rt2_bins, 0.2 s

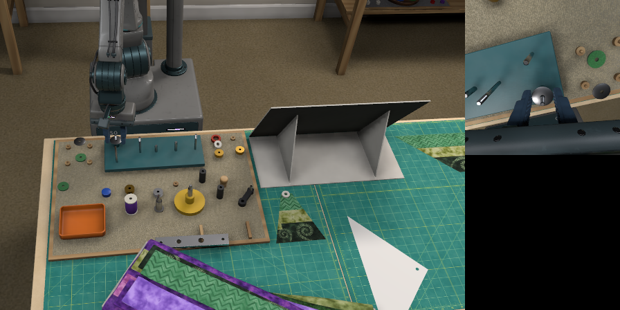R 341 -52 59, 0 0 -100, -17 -99 0, 32. Base. Camera 1443 -17 1223, -65 18 -74, 16 98 9

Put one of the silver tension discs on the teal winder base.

0 128 128 126 128 128 128 186 128 128 128
